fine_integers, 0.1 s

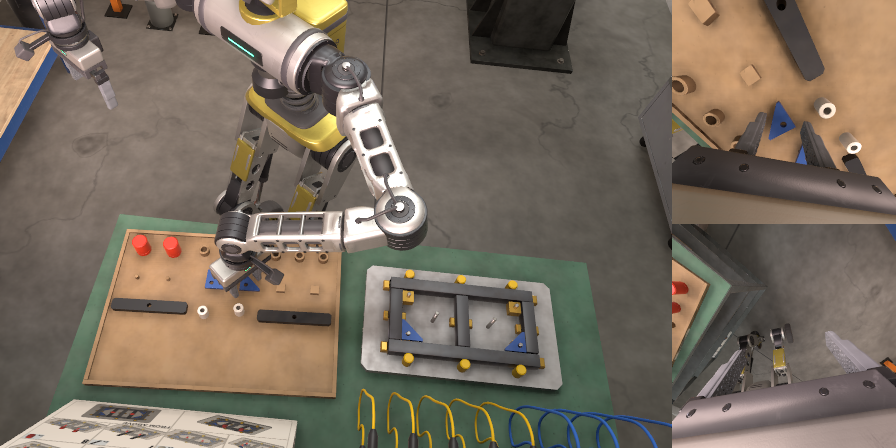R 343 -213 226, 0 0 -100, 0 -100 0, 110. L 387 265 33, 0 0 -100, 100 -10 0, 49. Base. Camera 639 666 1032, -42 -31 -85, -66 75 6
34297,-21260,22603,-31411,1,-7,11000,38742,26516,3294,23232,21084,38,4863,0,0,0

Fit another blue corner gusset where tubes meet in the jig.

34293,-21259,22604,-31411,-2,-7,11000,38742,26516,3294,23225,21089,41,864,-3,6,1
